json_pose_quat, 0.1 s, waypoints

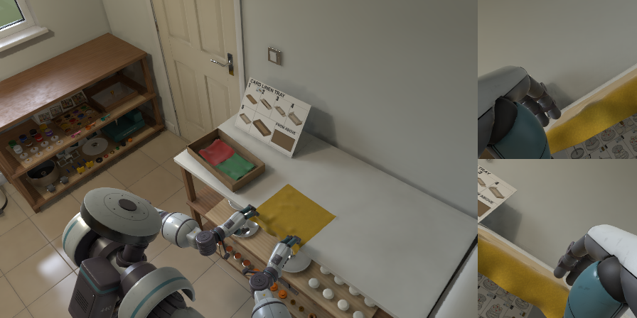R 690 -235 794, 74 8 -67, 66 7 75, 70, tips 21 13 153, 30 103 154, 5 104 154. L 680 -5 794, 75 -2 -66, -66 2 -75, 70, tips 21 -13 153, 30 -103 154, 6 -103 154. Base. Camera -57 -802 2293, 47 53 -71, 71 -70 -6
{"right": {"position": [0.690, -0.235, 0.794], "rotation": [0.273, 0.610, 0.679, 0.304], "gripper": 0.070, "thumb": [0.021, 0.013, 0.153], "index": [0.030, 0.103, 0.154], "middle": [0.005, 0.104, 0.154]}, "left": {"position": [0.680, -0.005, 0.794], "rotation": [0.286, -0.635, 0.654, -0.295], "gripper": 0.070, "thumb": [0.021, -0.013, 0.153], "index": [0.030, -0.103, 0.154], "middle": [0.006, -0.103, 0.154]}, "base": [0.000, 0.000, 0.000]}

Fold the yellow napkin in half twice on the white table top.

{"right": {"position": [0.692, -0.233, 0.783], "rotation": [0.303, 0.595, 0.664, 0.336], "gripper": 0.072, "thumb": [0.021, 0.012, 0.153], "index": [0.030, 0.104, 0.154]}, "left": {"position": [0.685, -0.007, 0.783], "rotation": [0.313, -0.623, 0.640, -0.323], "gripper": 0.071, "thumb": [0.021, -0.012, 0.153], "index": [0.030, -0.104, 0.154], "middle": [0.006, -0.104, 0.154]}}
